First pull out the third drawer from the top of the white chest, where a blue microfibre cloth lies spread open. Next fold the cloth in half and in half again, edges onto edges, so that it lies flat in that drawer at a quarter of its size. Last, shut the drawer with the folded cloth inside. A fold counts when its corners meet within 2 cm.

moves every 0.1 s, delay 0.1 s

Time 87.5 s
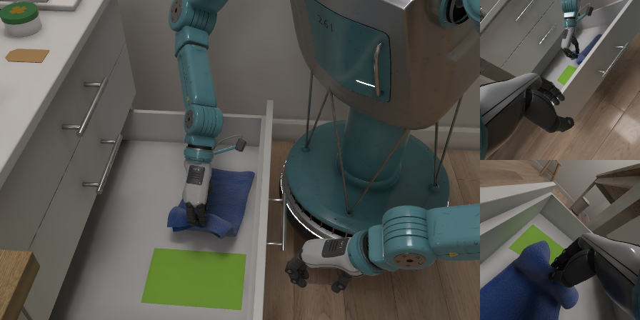C545 R478710422498600491479491403003t515531625i522549625m505550625e471637519 L535682362500600500594500467041t515481624i521426625m504425625e620601343

R509489535497500500500
R509495537497500500500e505486535
R509502537498500501500
R509508537498500501500
R509513536497500500500
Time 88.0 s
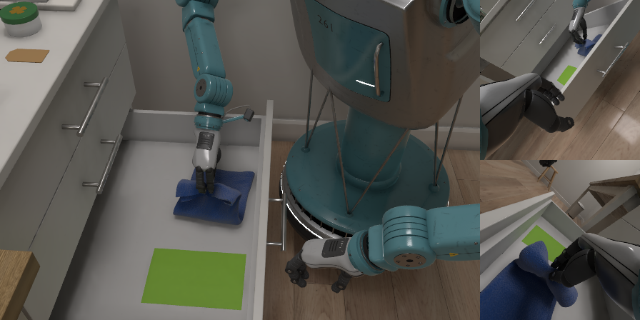C545 R482707439497599486479486403003t515531625i522549625m505550625e474632534 L535682362500600500594500467041t515481624i521426625m504425625e620601343

R508518534
R507521530
R506522526
R505521521
R504518515
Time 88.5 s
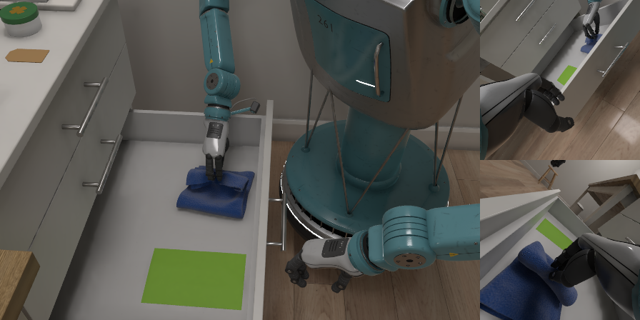C545 R486716456497599484479483404003t515531625i522549625m505550626e484630546 L535682362500600500594500467041t515481624i521426625m504425625e620601343

R502513509500500501500
R501507504
R500502501
hold
hold
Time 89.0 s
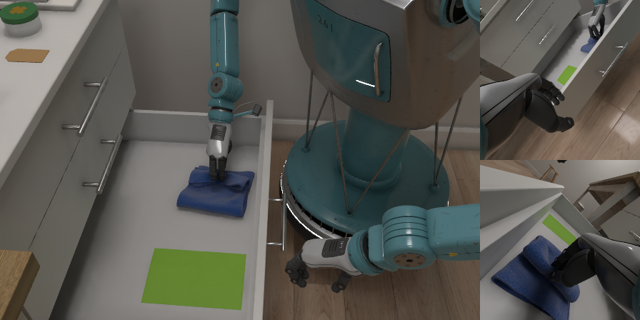C545 R487721460496599484480483404003t515531625i522549625m505550626e490632547 L535682362500600500594500467041t515481624i521426625m504425625e620601343

R499494495
R497488490
R496484486
R495482483500500499500
R495481479
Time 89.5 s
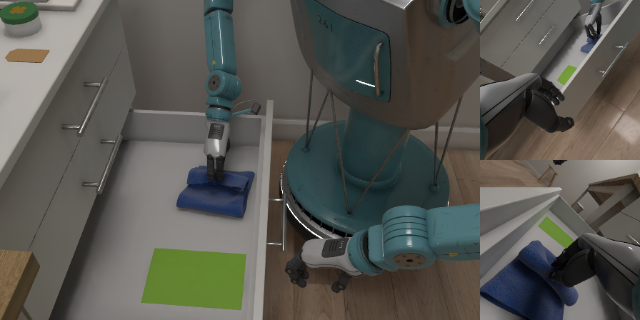C545 R486716456496599484479483404003t515531625i522549625m505550626e486631546 L535682362500600500594500467041t515481624i521426625m504425625e620601343

R495483479
R496486481501499499500
R497490486
R499498495500500500500
R502507505
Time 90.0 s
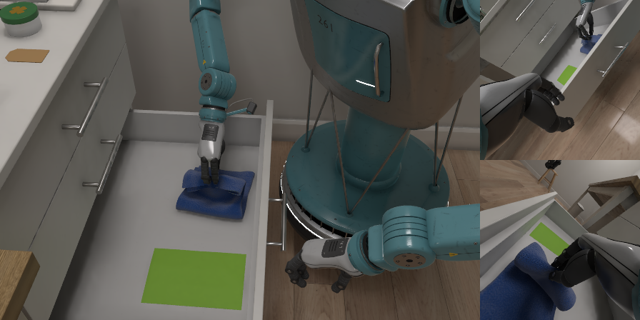C545 R483709447497599485480485403003t515531625i522549625m505550626e477630540 L535682362500600500594500467041t515481624i521426625m504425625e620601343

R503514511499500500500
R503516514
R503518513499500500500
R502518511499500501500e513505503
R502515508e511505500
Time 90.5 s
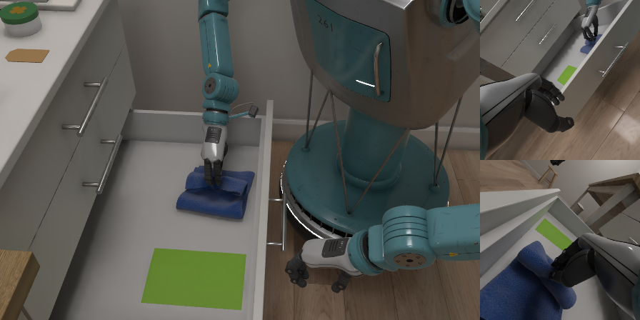C545 R485717452497599483480483404003t515531625i522549625m505550626e483632543 L535682362500600500594500467041t515481624i521426625m504425625e620601343

R502511505
R501506502
R500503501
hold
hold
hold
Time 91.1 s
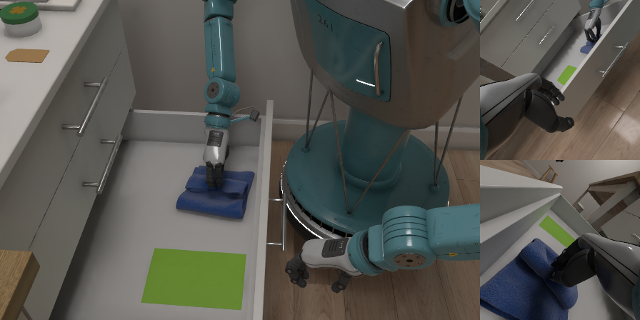C545 R485721454496598483480483404003t515531625i522549625m505550626e486633543 L535682362500600500594500467041t515481624i521426625m504425625e620601343

R499492495
R498485490
R496479485
R496478482501500499500
R496480481
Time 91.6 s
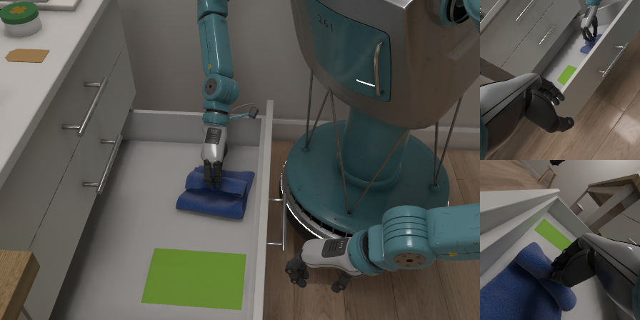C545 R484713449497599484479483404003t515531625i522549625m505550626e480631541 L535682362500600500594500467041t515481624i521426625m504425625e620601343

R497486485501500500500
R500498497
R502510508
R503519515499500500500
R503522516498500500500
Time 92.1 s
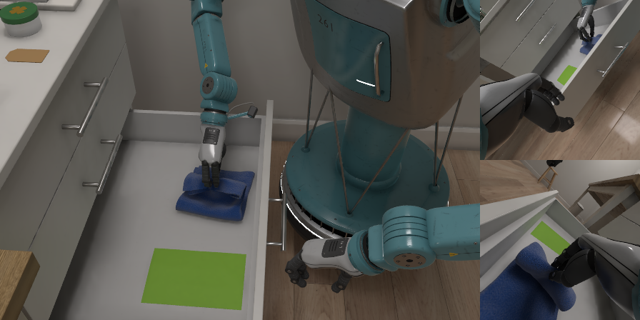C545 R484714448497599484479484404003t515531625i522549625m505550626e480632540 L535682362500600500594500467041t515481624i521426625m504425625e620601343

R504520513
R503517509
R501510504
hold
hold
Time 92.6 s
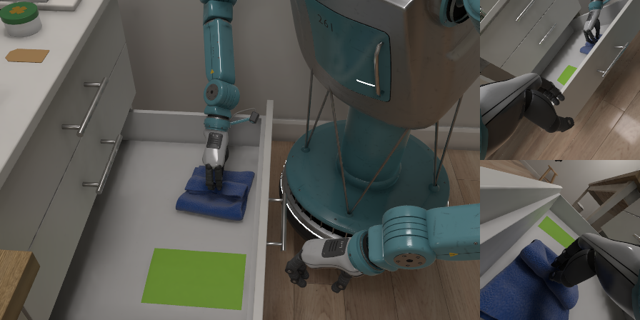C545 R485721452497598483479483404003t515531625i522549625m505550626e486634542 L535682362500600500594500467041t515481624i521426625m504425625e620601343

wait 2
R500500501
R500501502i496481491
R500501502t502521493i498491495m499499497
Rt500503498i499510501m499513500
Rt500490500i500522501m499519501
Rt500486500i500524499m500522500
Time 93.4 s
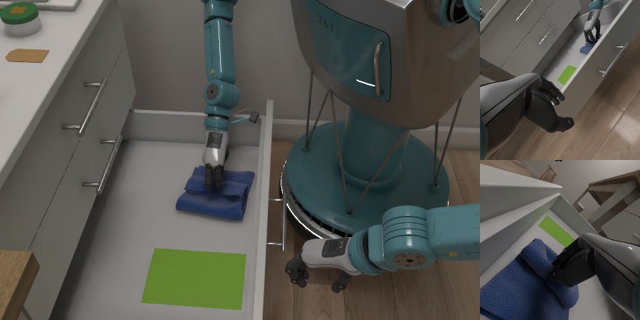C545 R485721453497598483479483404008t515533624i522554626m504557625e486634542 L535682362500600500594500467041t515481624i521426625m504425625e620601343

Rt500485500i499520498
Rt500493500i499509499m500508499
Rt500498500i499502500m500502500
Rt500501500i500498501
R500499500
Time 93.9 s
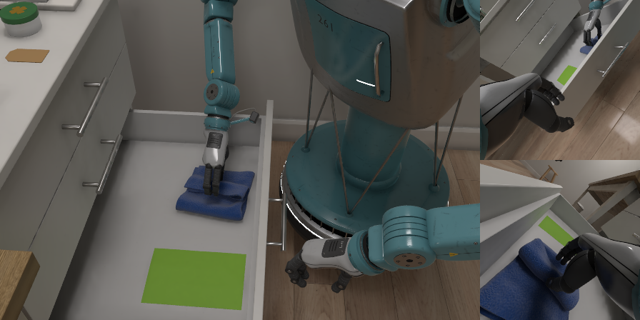C545 R485721453497598483479483404042t515518624i521576625m504575625e486634542 L535682362500600500594500467041t515481624i521426625m504425625e620601343

hold
R500499501
R500498501
R500495501
R501492501
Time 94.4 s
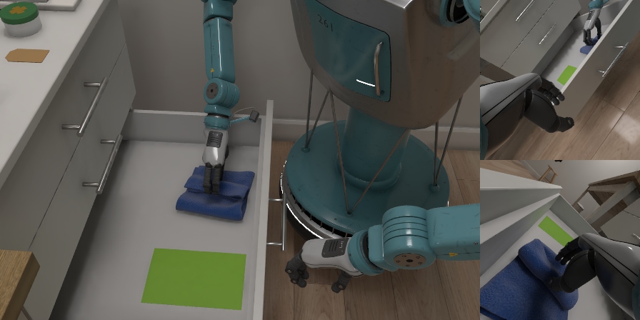C545 R485720453497598483479483404040t515519624i521574626m504575625e486633543 L535682362500600500594500467041t515481624i521426625m504425625e620601343

R501487502
R501483503501500500500
R501478505504500500500
R501475508508500499500e473480503
R503477513510500498500e472479502
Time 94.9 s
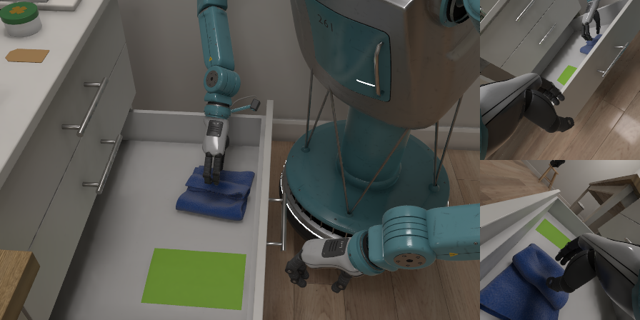C545 R485711455497599487479486403040t515519624i521574626m504575625e481629545 L535682362500600500594500467041t515481624i521426625m504425625e620601343

R504482516511500498500
R504488516510500498500
R503493514508500498500
R502498509
hold
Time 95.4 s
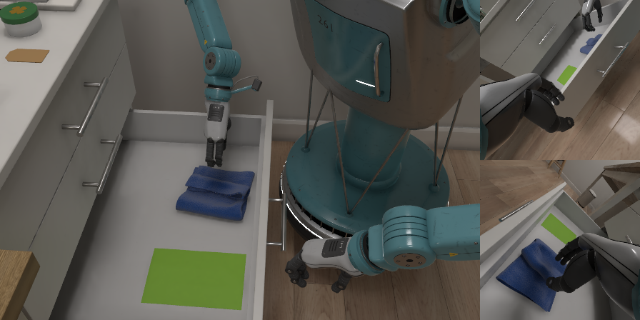C545 R487704464500600504479503402040t515519624i521574626m504575625e471620546 L535682362500600500594500467041t515481624i521426625m504425625e620601343

hold
hold
R499505494505500499500t500494500i500506500m500506500
R498510489509500497500t500489500i500512500m500511500
R497513486511500497500t500484500i500516500m500516500
R497513486512500497500t500487500i500513500
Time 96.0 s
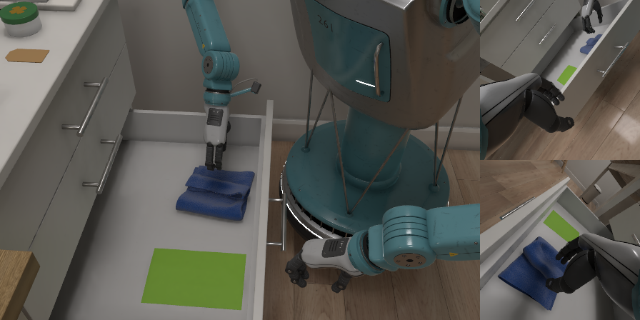C545 R487707461502599512479512403054t515513624i521582626m504582625e470624540 L535682362500600500594500467041t515481624i521426625m504425625e620601343

R497514485512500497500m500508500
R497515486511500497500m500503500
R498516492508500498500
R499517497504500499500t500499500
R501516501
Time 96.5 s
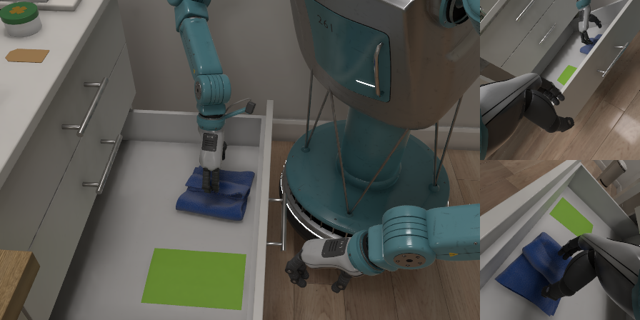C545 R486715456506595530480531407075t515502624i521592626m504592625e469632528 L535682362500600500594500467041t515481624i521426625m504425625e620601343

R501514502
R501510504500500500500
R501507505
R501504506
R501502506
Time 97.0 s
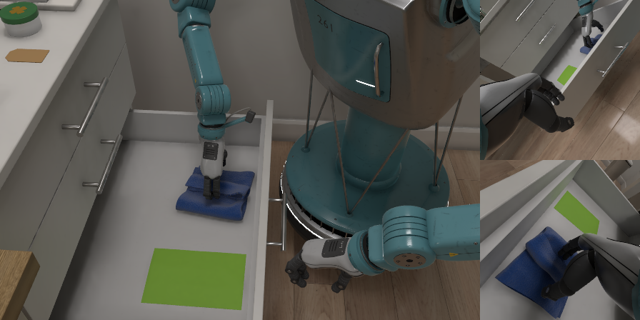C545 R486721457507595530480531407075t515501624i521592626m504592625e470633528 L535682362500600500594500467041t515481624i521426625m504425625e620601343

R501500508
R502499509
R503498510
R503497511
R503496513
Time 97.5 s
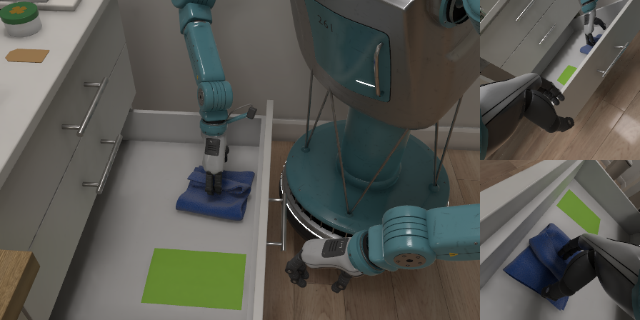C545 R487721462507595530480531407075t515501624i521592626m504592625e471632531 L535682362500600500594500467041t515481624i521426625m504425625e620601343

R503494514
R503492515
R504491516e496487512
R505489519
R504487521
